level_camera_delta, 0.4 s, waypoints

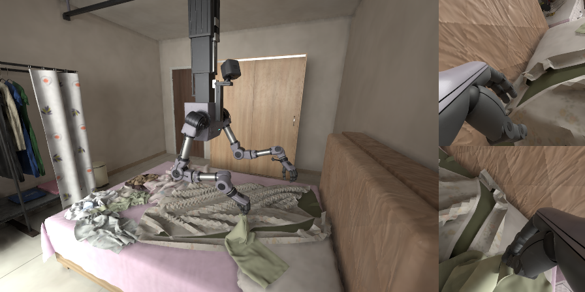R 151 646 950, 11 99 4, 98 -10 -15, 0, tips 11 42 122, 20 41 122, 5 51 128, -11 47 122, -28 49 110. L 525 591 1274, 4 99 -9, -45 10 89, 45, tips 15 -17 125, 23 -77 125, 5 -77 125, -13 -77 121, -34 -78 110. Base. Camera 1380, 0 25 97, 100 -1 0

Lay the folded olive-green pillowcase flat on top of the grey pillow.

R500539500t508527486i499488493m500485492r499501500l499501499 L500539500500500500499t500500500i500501500m500500500r500500500l500500500 B500500500
